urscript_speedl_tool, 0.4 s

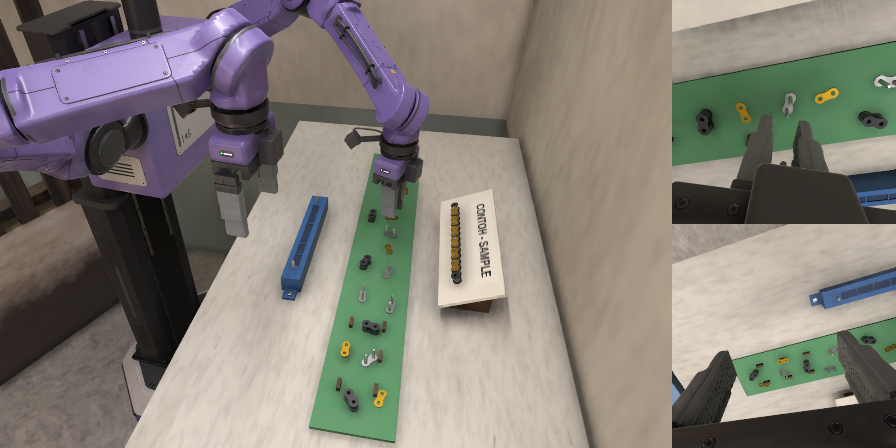R -115 396 543, 0 100 0, 28 0 96, 94. L 110 568 772, -1 100 1, -53 0 -85, 22. Base. Camera 643, 0 62 78, 100 0 0

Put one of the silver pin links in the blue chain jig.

speedl(in_tool([0.000, 0.000, 0.000, 0.00, 0.00, 0.00]), a=5) # right
rq_move(0) # right
speedl(in_tool([0.003, 0.006, 0.056, 0.00, 0.00, 0.07]), a=5) # left
rq_move(195) # left
set_base([0.000, 0.000, 0.000])
